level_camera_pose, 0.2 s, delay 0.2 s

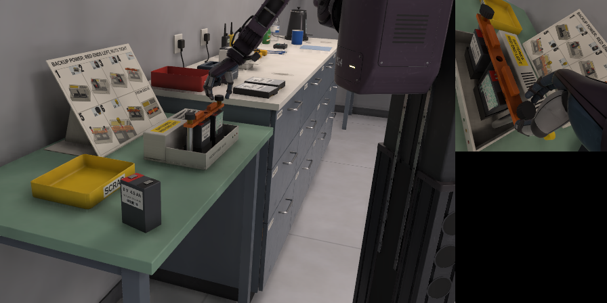R -13 336 1379, 0 100 -1, -96 0 -29, 36, tips 13 15 104, 20 63 105, 5 64 105, -8 34 52, -18 33 48. Base. Camera 484, 1 35 94, 100 -4 0
R497584595500600499404500471036t500500500i500500500m500500500r500500500l500500500 B500500500

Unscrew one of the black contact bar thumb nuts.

R497584595500600500414500550036r500500503l500499502
